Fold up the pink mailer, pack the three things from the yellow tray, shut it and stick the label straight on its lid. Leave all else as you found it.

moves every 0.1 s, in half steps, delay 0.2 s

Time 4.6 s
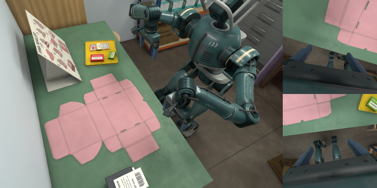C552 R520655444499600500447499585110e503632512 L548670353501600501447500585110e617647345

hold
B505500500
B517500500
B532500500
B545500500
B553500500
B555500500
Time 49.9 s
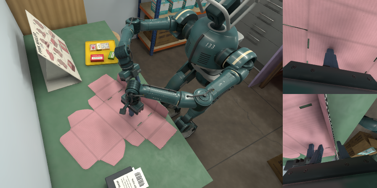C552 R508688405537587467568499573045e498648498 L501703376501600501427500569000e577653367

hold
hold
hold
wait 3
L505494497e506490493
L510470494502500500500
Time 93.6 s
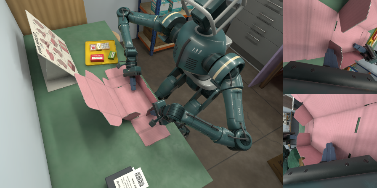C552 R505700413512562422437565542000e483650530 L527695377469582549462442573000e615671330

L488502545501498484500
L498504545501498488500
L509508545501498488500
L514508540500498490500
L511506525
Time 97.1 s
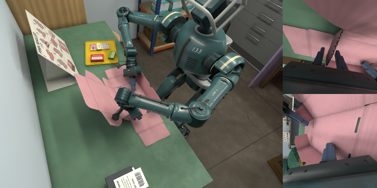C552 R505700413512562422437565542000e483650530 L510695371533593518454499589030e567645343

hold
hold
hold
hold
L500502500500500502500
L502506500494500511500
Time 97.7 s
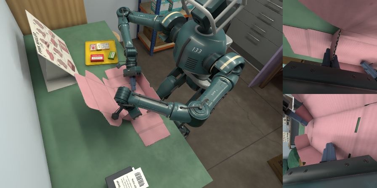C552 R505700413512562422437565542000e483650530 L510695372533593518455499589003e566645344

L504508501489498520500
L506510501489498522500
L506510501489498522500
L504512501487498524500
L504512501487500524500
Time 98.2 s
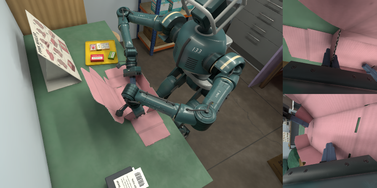C552 R505700413512562422437565542000e483650530 L511696372519597511455499589003e571645340

L504512501489500524500
L504512501489498522500e528496484
L502512500487498522500
L502512498487498524500
L502512498487500524500
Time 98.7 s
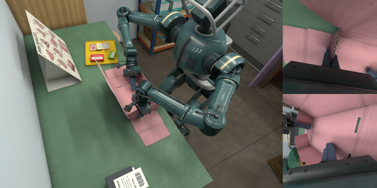C552 R505700413512562422437565542000e483650530 L512699373497600499455500589003e579645335

L500510498489500520500
L500510498493498513500
L500508498
L498510498
L498512498
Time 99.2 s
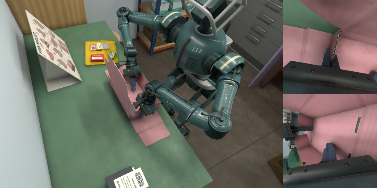C552 R505700412512562422437565542000e483650530 L512702373479597489455500589003e585646332

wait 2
R485494511503506497500
R467478521503514495500
R455474529503514495500
R452480531506510493500
R447488538506508491500
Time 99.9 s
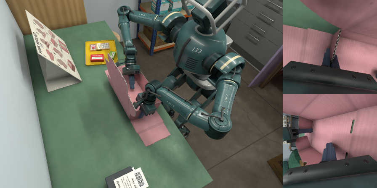C552 R501698415509562422440566545000e485648533 L512702373479597489455500589003e585646332

R445492545504504491500
R442494549504502491500
R440496548504502491500
R439496546505502489500
R438498542506500489500
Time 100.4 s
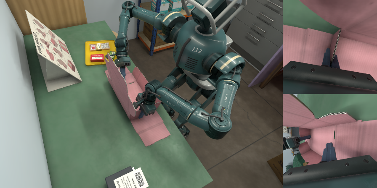C552 R485694428510565424449569552000e492646545 L512702373479597489455500589003e585646332

R434498533506500489500
R429498523507502487500
R430500501507502485500
R439502480505502485500
R459504462505500487500
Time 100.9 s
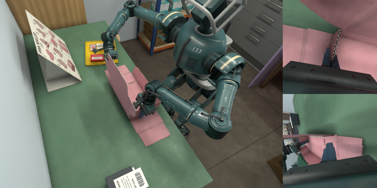C552 R469693437516567427457571556000e493646546 L512702373479597489455500589003e585646332

R482506453504500491500e470498448
R507504450
R524502456
R520502474
hold
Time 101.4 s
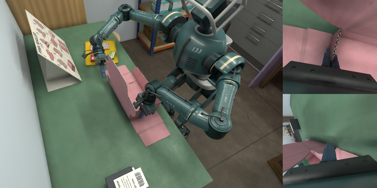C552 R461694427523568430464573559000e485647533 L512702373479597489454500589003e585646332

hold
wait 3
R500502498
R500504498
hold
hold
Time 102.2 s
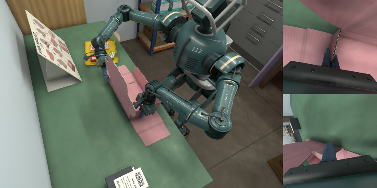C552 R463694424522568430464573559000e484647532 L512702373479597489454500589003e585646332

hold
R502500498
R508500500
R513500507500500502500
R518500512499500504500
R526498514498500508500
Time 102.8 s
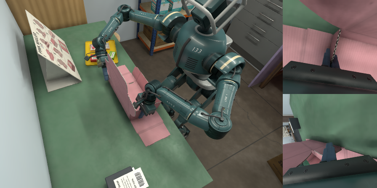C552 R465694424522568430464573559000e484647532 L512702373479597489454500589003e585646332

R534496514498500510500
R539498510500500510500
R540498505500500510500
R541498499497500512500
R541500492497500512500
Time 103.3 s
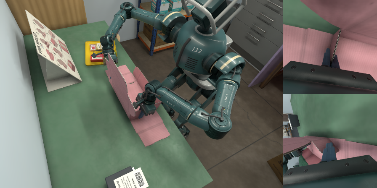C552 R473693427516569429458570558000e488646539 L512702373479597489455500589003e585646332

R536500483497500512500e498488498 Le498504500
R534500475497500512500
R529500470499498514500
R524500466499498514500
R519502461497500516500
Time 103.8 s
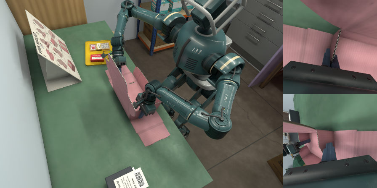C552 R483693423508568427450566557000e489644540 L512702373479597489455500589003e585646332

R515504458497500516500
R505502456497500516500
R495502456497500516500
R487504458499500516500
R482504461499500516500
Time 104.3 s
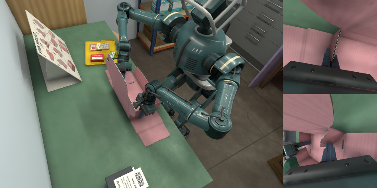C552 R487693413498567426441559555000e484643531 L512702373479597489455500589003e585646332

R487504477 L500512500
R493502492
hold
hold
hold
R506498518503500495500
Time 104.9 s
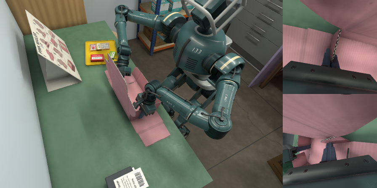C552 R484693406492566425436554554000e481644523 L512702373479597489454500589003e585646332

R513498536505500487500
R514498546506500481500e516484538
R513500552509500479500
R510498557508500481500
R507500563506500481500
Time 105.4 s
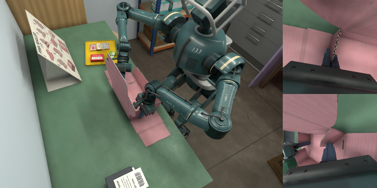C552 R487693414499569428442558557000e483642529 L512702373479597489454500589003e585645332

R499500569506500481500
R498500573506500481500
R503500572506498481500
R507502573506498481500
R512506576506500483500
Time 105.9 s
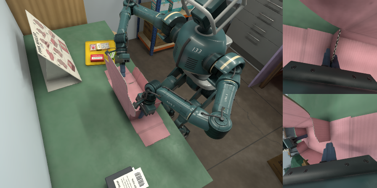C552 R488693433511572432453565560000e492643545 L512702373479597489454500589003e585645332

R520508576506500483500
R528510568504500482500
R539512558504502482500
R557512539503502484500
R569510521501500486500
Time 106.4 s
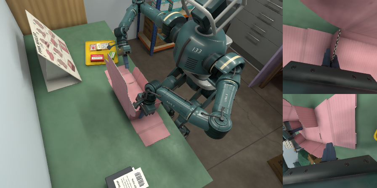C552 R494694453523572434464569563000e506645560 L512702373479597489454500589003e585645332

R558510498500500490500
R540512478501500494500
R529514459
R524516454500500498500
R513510470
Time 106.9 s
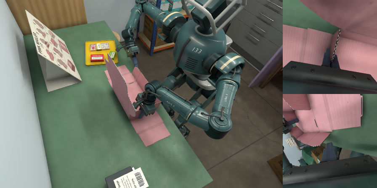C552 R508697454529570435471571564000e512646564 L512702373479597489454500589003e585645332

hold
hold
R500500500
hold
R497500497
R492500492
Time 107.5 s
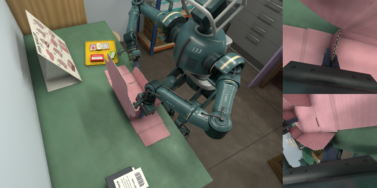C552 R511699448530570435471572564000e506646560 L512702373479597489454500589003e585645332

R486498491
R483494494502500500500
R480492496504500501500
R475492493504502501500
R474492488504502501500
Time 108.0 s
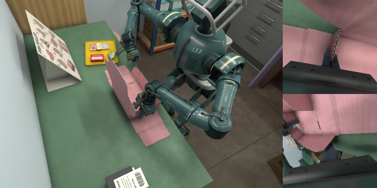C552 R508698447530571436471571564000e504646558 L512702373479597489454500589003e585645332

R474490486504500501500
R478492487
R490496492502500500500
hold
hold
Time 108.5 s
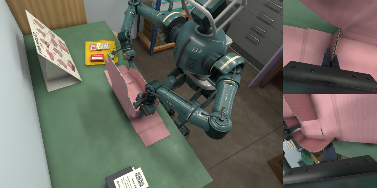C552 R502696444529573438471569567000e500645554 L512702373479597489454500589003e585645332

hold
R485500486502500500500e485492484 Le496504501
R471498473504500501500
R469496463508500502500
R478498460510500502500
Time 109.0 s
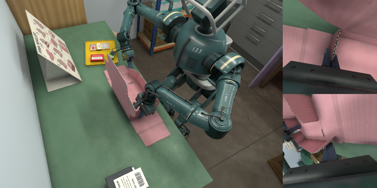C552 R500696442529574439471568568000e499645553 L512702373479597489454500589003e585645332

R487500458510500502500e464482447
R493502458510500502500
R504500456512502501500
R511502457512502501500
R517504461510500500500
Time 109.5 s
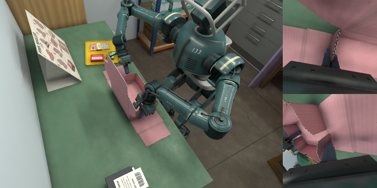C552 R496696432528579446470561574000e488641539 L512702373479597489453500588003e585646332

R524504464511500498500
R534506468513500497500
R538508476511500496500
R540510484511500498500
R541510491509498498500
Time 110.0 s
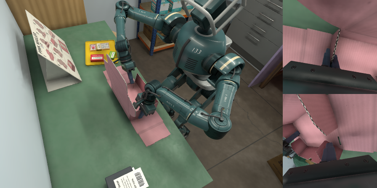C552 R504697421529585456471551581000e481637522 L512702373479597489453500589003e585646332

R528508496507498497500
R508504500502500498500
hold
hold
hold
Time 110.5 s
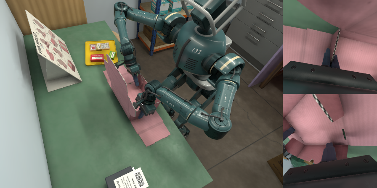C552 R509699420530587460471548583000e480636517 L512702373479597489454500589003e585646332

R481488494496500501500
R462472488491500502500
R453460490490502500500
R456456496488504499500
R458446505484504497500e512494537
R460442514483506494514
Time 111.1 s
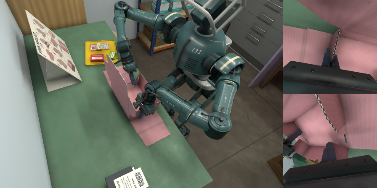C552 R503693419530585456471552580000e480636520 L512702373479597489454500589003e585646332

R463460529483508492508
R466480544486508491512
R463490555486506489500
R459492565484506488516
R457496566487506487500
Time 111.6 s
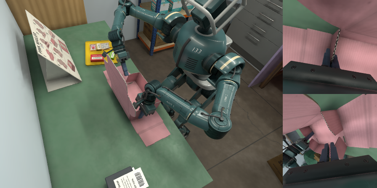C552 R492681425531575442479565573008e486638534 L512702373479597489454500589003e585646332

R459498565488504487510
R462500561488504487500
R464502562488504487510
R465504558490502490500
R465504556490502490510
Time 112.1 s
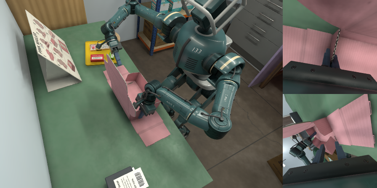C552 R480680445536562430492577564037e498644552 L512702373479597489454500589003e585646332

R468506554490502490500 L502512500506502501500
R470508553492500490507 L502512500509502504500
R471510547492500490500 L502510500513502507500
R475510540492502492500 L502510500517502508500
R485506523 L502510500520502511500
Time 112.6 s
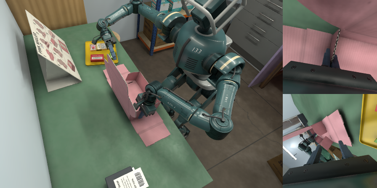C552 R472681459540552425500582557058e503645556 L512702373477597492454496589003e586646331

R494502507500500498500 L502510500522502513500
L502510500520502511500
L502510500516502510500
R500500500 L502510500513500507500
L502508500509500504500
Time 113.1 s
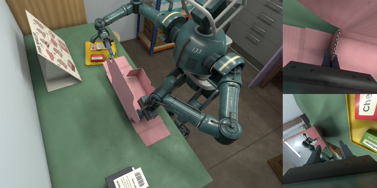C552 R469682464541548422504584554058e503646557 L512701373468594509455477586003e596650328

hold
L502510500502502502500
hold
hold
R513512476
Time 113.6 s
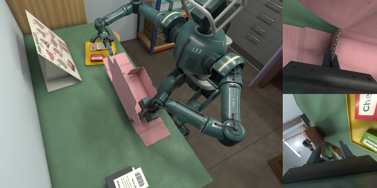C552 R469682465541548422503584554058e503646557 L512701373465592515456470585003e599651327

R524522454
R530522445500498502500
R527514451497498503500 L502510500500502500500
R521498460497498505500 L502510500493502496500
R517484471496498507500 L502510500487502493500
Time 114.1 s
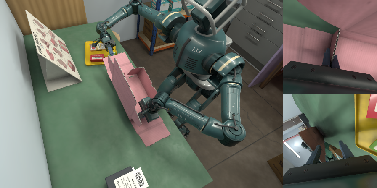C552 R474686455542548423502585553058e501647555 L512701373465592515456469585003e599651327

R513486478497498505500 L502510500484502490500
R510496484497498505500 L502512500482502490500e467488509
R510508482497498505500 L502512500480502487500
R513516476494498507500 L502512500478502487500
R517516471494496509500 L502514502480500487500
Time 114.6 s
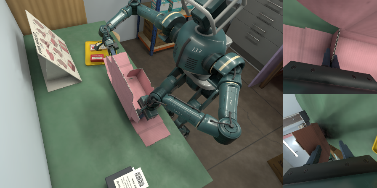C552 R478684448540548422496586551058e499646553 L512701373471596503455484588003e592648329

R520510465495494511500 L502514502484500488500
R521496460497492514500 L502514500492500492500
R523486458497492514500e483490482 L502512500e491504502
R523482458497494514500 L502512500500500498500
R523488460497494514500
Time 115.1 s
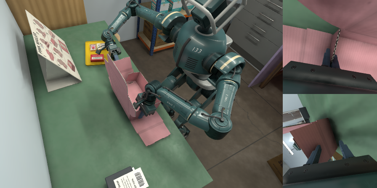C552 R482686441540548422487587547058e497647551 L512702373479597489454500589003e585646332

R523492458499494512500
R523494458500494510500
R523496458500496510500
R523498462502498509503
R519500467505498505503e482484471 Le498504500
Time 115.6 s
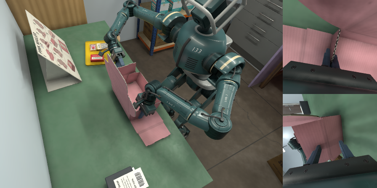C552 R489682429538551423474586544058e492645545 L512702373479597489454500589003e585646332

R514502472507500504496
R508502483
hold
R500504498
hold
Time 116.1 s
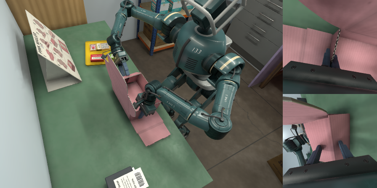C552 R493682422536556425469583547056e488643538 L512702373479597489454500589003e585646332

hold
hold
R505508497505502503504
R509512496513504507500
R510512494519504508500
R506514493524502511500
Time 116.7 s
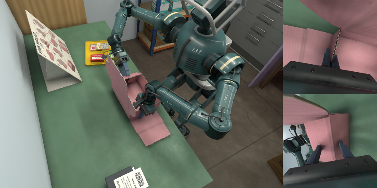C552 R494683422534559426468581549060e488642538 L512702373479597489454500589003e585646332

R504516493528502514500
R504518493530502515500
R504520493530502515500
R504524493532502515496
R504530493533502517500
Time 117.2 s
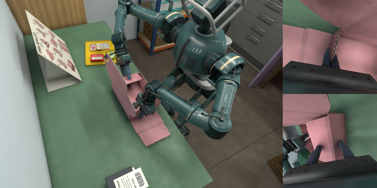C552 R494685421524577441461564566060e485635531 L512702373479597489454500589003e585646332

R503540495535504518495e488458434
R503550495535504516500
R501562496537504516493
R500570498537504516500
R497504495500500498500 L497504495
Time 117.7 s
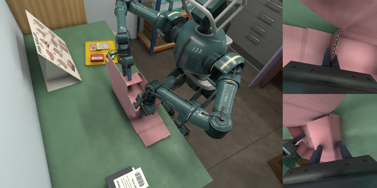C552 R495685420511591461455540580047e482623518 L512702373479597489454500589003e585646332

hold
hold
L502504502500500500500
R500508500503500503505
hold
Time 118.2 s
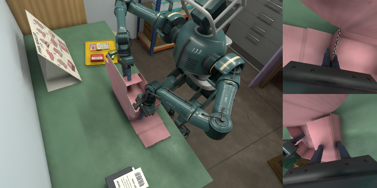C552 R494684419512591460455541579046e483624519 L512702372479597489454500589003e585646332

R497510503 L500498502
R497508503502500500494 L499492504502500498500
R497508505 L499486504506502491500
L498486502509502488514
R497510505 L498492500508500493512
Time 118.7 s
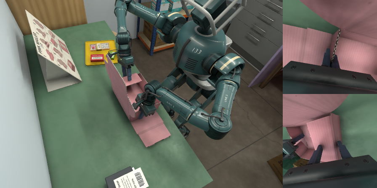C552 R494684420512591460454540579048e483623519 L512701372481598489454501589003e585646332

L501496496505498497521
L503496495
L503490495500500500512
L504472499500504500500
L506454501500506498503
